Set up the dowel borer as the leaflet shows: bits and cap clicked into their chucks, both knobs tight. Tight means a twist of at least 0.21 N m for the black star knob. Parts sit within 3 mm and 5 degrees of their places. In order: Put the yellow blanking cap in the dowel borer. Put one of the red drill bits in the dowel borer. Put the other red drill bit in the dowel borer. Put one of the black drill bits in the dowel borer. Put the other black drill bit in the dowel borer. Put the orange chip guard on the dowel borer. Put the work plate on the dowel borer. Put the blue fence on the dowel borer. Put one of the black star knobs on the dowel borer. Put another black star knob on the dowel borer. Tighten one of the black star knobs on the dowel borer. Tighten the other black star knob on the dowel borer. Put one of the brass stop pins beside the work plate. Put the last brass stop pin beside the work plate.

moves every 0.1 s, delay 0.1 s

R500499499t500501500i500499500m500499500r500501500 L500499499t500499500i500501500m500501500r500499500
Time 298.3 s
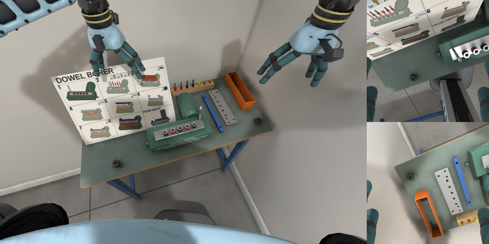C556 R571569336500600500400500508112t519434631i519566631m481566631r481434631e611526272 L450577352500600500600500492112t519566631i519434631m481434631r481566631e400532294 E505556

Rt500512500i500488500m500488500r500512500 L500492499t500488500i500512500m500512500r500488500
L500480499
Rt500511499i500489499m500489499r500511499 L500468498t500489500i500511500m500511500r500489500
R500500498t500511499i500490499m500490499r500510499 L500460498t500489500i500511500m500511500r500489500
Rt500512500i500489500m500489500r500511500 L500458498t500489500i500511500m500511500r500489500
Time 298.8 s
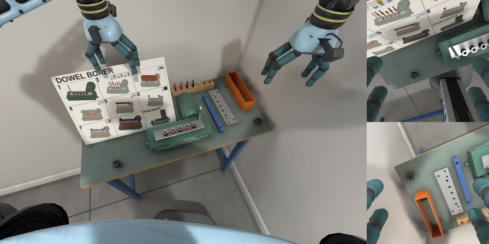C556 R571569336500600500400500508089t519448631i519553631m481553631r481447631e611526272 L450570352500600500600500492090t519553631i519446631m481446631r481554631e401531294 E505556

Rt500513500i500488500m500488500r500512500 L500462498t500489500i500511500m500511500r500489500
Rt500513500i500488500m500488500r500512500 L500472499t500489500i500511500m500511500r500489500
Rt500512500i500488500m500488500r500512500 L500484499t500489500i500511500m500511500r500489500
Rt500505500i500489500m500489500r500511500 Lt500490500i500511500m500511500r500489500
Rt500504500i500495500m500495500r500505500 Lt500495500i500505500m500505500r500495500
